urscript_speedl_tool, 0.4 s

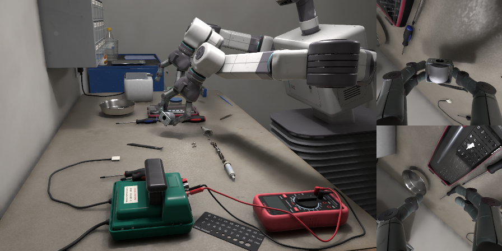R -88 240 1151, -52 85 10, 65 47 -60, 62, tips 0 -40 146, 12 39 146, -12 39 146. L -58 311 978, -53 84 9, 66 47 -59, 44, tips 0 30 145, 12 -30 146, -12 -31 146. Camera 381, 1 33 94, 100 -2 0

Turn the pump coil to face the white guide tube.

speedl(in_tool([0.000, 0.000, 0.000, 0.00, 0.00, 0.00]), a=5) # right
rq_move(129) # right
set_thumb([0.000, 0.000, 0.000]) # right
set_index([0.000, 0.000, 0.000]) # right
set_middle([0.000, 0.000, 0.000]) # right
speedl(in_tool([0.024, 0.025, 0.058, 0.01, 0.01, 0.03]), a=5) # left
rq_move(197) # left
set_thumb([0.000, 0.000, 0.000]) # left
set_index([0.000, 0.000, 0.000]) # left
set_middle([0.000, 0.000, 0.000]) # left
